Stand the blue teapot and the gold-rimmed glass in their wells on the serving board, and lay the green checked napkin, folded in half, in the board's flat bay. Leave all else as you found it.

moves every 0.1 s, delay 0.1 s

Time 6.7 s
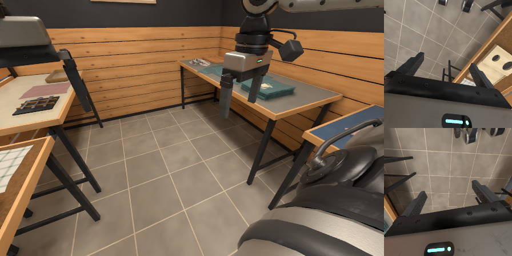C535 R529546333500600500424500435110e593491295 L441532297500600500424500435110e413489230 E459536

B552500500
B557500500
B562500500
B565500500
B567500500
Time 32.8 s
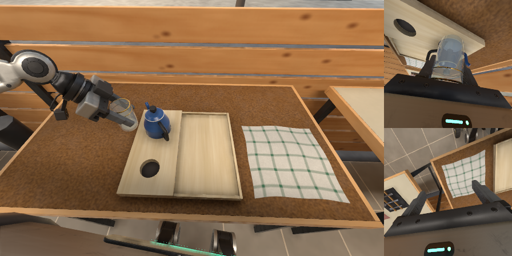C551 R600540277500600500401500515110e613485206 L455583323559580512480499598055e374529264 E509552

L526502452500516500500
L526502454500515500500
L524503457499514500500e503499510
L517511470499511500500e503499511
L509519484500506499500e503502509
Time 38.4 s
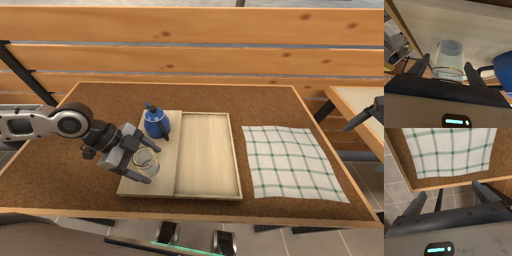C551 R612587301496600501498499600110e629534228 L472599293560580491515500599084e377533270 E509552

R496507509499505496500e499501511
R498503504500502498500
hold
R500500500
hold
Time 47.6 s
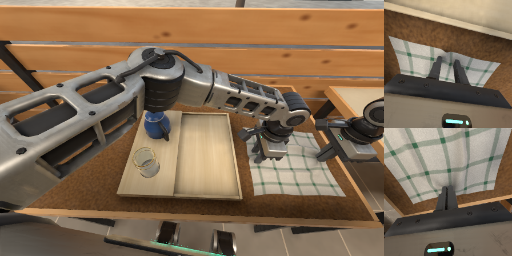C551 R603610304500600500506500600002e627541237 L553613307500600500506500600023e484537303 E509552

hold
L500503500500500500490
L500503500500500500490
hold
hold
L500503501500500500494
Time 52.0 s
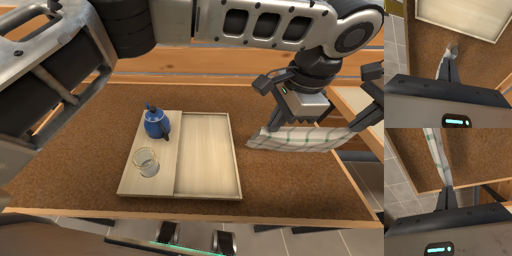C551 R599572307499600500497500600002e627533241 L547572305500600500496500600002e477514306 E509552

R465497519500483500500 L470497489500483500500e472492509
R465501518500482500500 L471501488499483500500e473493507
R464502518500482500500 L471502488499483501500
R462502518500483500500e483496532 L472502489499483501500
R461502518500483500500e482492531 L473501489500483500500
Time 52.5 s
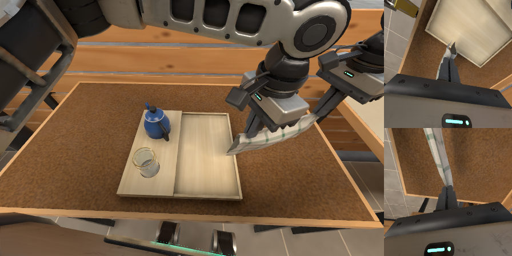C551 R579570317500600500464500593002e620535259 L531570299500600500464500593002e462509310 E509552

R460501517501483500500 L474501489500482500500
R460501517501483500500 L475502490499482501500
R459501517500483500500e476494528 L477501491499483501500
R458502516500483500500e474491527 L477501491500483501500
R457501514501483500500e472494526 L478502491500483500500
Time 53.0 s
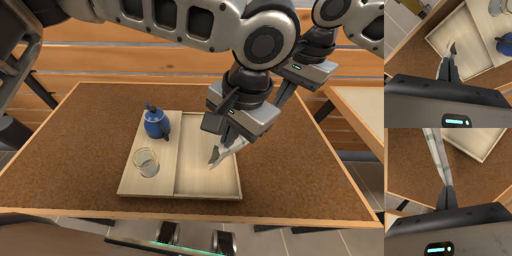C551 R557571327500600500436500577002e608533275 L517571293500600500436500577002e449506311 E509552

R456502514501483500500e468498526 L479502492500483500500
R456501514500483500500e468498523 L479501494499483501500
R455501513500482501500 L480501494499483500500
R454501511500482501500 L480502495500482500500
R454501511501483500500 L481501496500482501500
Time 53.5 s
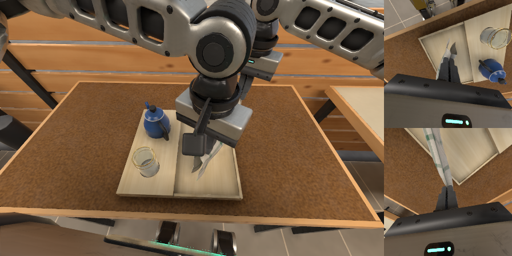C551 R532571334500600499414500551002e590530289 L506571289500600500414500551002e439503310 E509552

R454502510501483500500 L482501497500483501500
R453501509501483500500 L482501498500483500500
R453501508501483500500 L482502499500483500500
R455501507500484500500 L483502499500484500500e484494495
R461501505500486500500 L486501500500486500500e485496496
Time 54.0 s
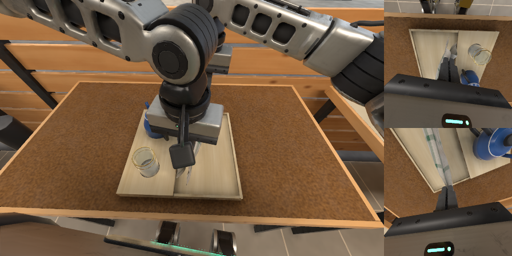C551 R506572339500600500402500520002e567529297 L496572288499600500402500520002e429502308 E509552

R468501504501489501500 L489500501500488500500e487500497
R477501503501492501500 L492501501500492500500e491500497
R485500502501494500500 L494500500500495500500
R493500501
hold
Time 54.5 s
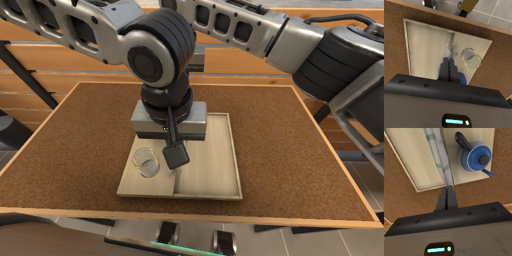C551 R492573340500600500400500503002e551528298 L491573289500600500400500504002e423501306 E509552

hold
R500500500
R500503500 L500504500
R501511500 L502512500499499501500
R505518500500500502500 L505518499500499502500
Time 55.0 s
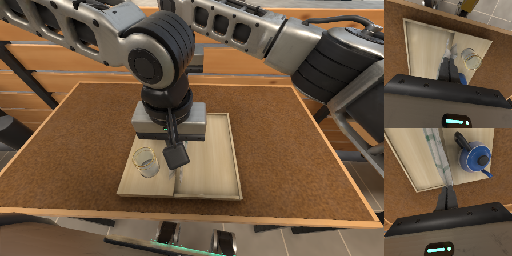C551 R492574340500600500400500503002e550528298 L491574289500600500400500503002e423502306 E509552

R511521500500500505500 L511520499500500505500
R517521500501500508500 L517521499500500508500
R520521500501500510500e536516497 L520521499500500509500
R520520500500500510500 L520520499501500509500
R520520499500500510500 L520520499501500509500
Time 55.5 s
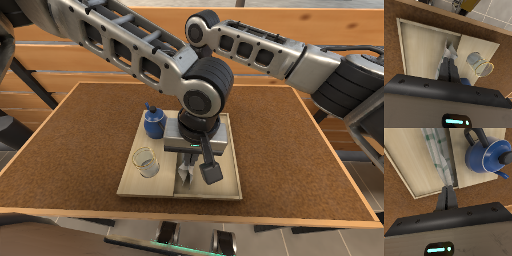C551 R500585340487599501401487503002e563536297 L499585288487599500401487503002e439506311 E509552

R520520500501500510500 L520520499500500509500
R520520500501500509500 L520520499500500509500
R520520500500500509500 L520520499500500510500
R520520500500500510500 L520520499500500510500
R520520500501500510500 L520520499500500509500
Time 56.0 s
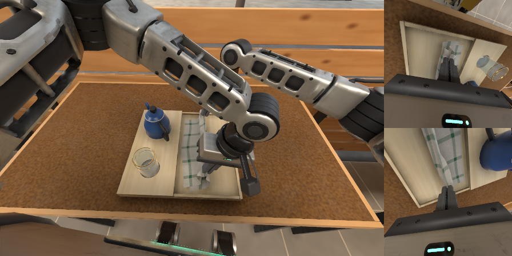C551 R511596340469595501405469503002e580547292 L510597288469595500405469503002e463514311 E509552

R519519499501500509500 L519519499501500509500
R517517499500500508500 L518517499501500508500
R516514500500500507500 L516513499500500506500e524521490
R514510500500500505500 L513510499500500505500e515522493
R512507500500500504500 L512508499500500504500e513519493
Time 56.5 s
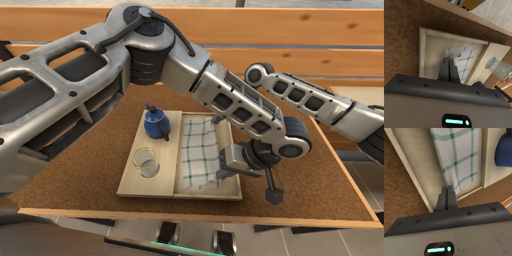C551 R521606339455589501411455503002e591555283 L519606288455589501411455502002e481525305 E509552

R509505500501500503500e507504494 L510505500500501503500e510513494
R505503500e504499497 L505502500
hold
hold
hold
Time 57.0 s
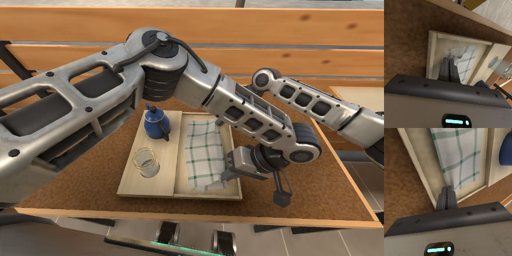C551 R524608339452588502412452502002e594557281 L523608288452588502412452503002e485530303 E509552

R498499501500500500507 L498499499500499500510
R496498501500500500512 L497498499500499500512
R496498500 L497497501
R497498499 L497498501
R500499499499500497500 L500499500500500497500
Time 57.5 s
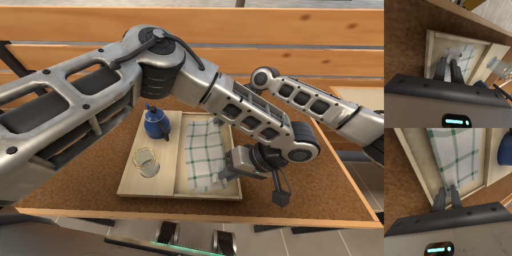C551 R523607339452588502412452503014e593556281 L521607288452588501412452502014e484530303 E509552

R504499500499500495500 L504499499500500495500
R506499500500500494500 L506499500500500494500
R507499500500500493500 L506499500500500493500
R507499500500500492500 L506499500500500493500
R507499500500500492500 L507499500499500493500
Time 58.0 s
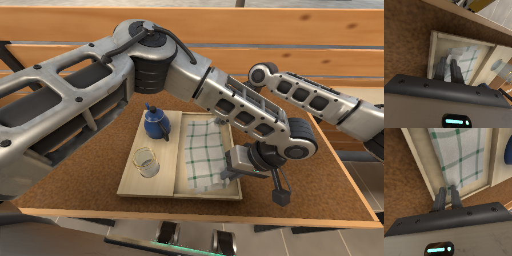C551 R526606339462592501408462503014e593554283 L524606287461592501408461502014e481529305 E509552

R507498500500500493500 L507498500499500493500
R506495499499500492508 L506496500500500493507
R506488499499500489500 L505490500500500491500
R506479500500500487516 L505483500500500488509
R510470499500500486500 L505475500500500486500
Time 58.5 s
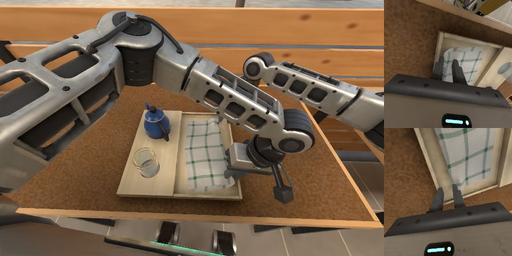C551 R529602339478598501402478503035e591549286 L527603287476597501403476503030e476527308 E509552

R516464499499500486520 L503467501499500485523
R521460498499500489500 L496460502499500488500e470477507
R525458497499500494517e511474498 L490456502500500493519
R528459496500500497500 L488456502500500496500
R526464497500500497508 L487460503499500498508
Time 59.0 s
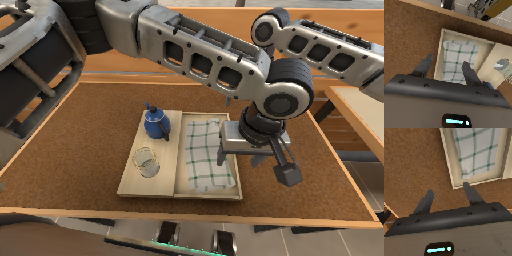C551 R540581338497600500400497503072e592536288 L526582288498600501400498503072e462515312 E509552

R519473498 L489470503499500499500
R513481499 L493480502500500499500
R507491499 L497490500
hold
hold
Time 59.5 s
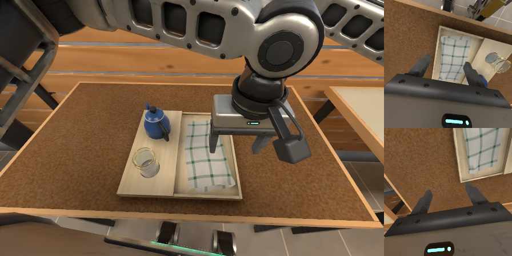C551 R548570337499600500400499503080e596530286 L521570289500600500400500503080e453509312 E509552

hold
hold
hold
hold
hold
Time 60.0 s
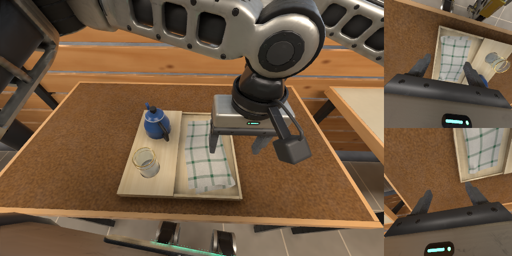C551 R548570337499600500400499503080e596530286 L521570289500600500400500503080e453509312 E509552

hold
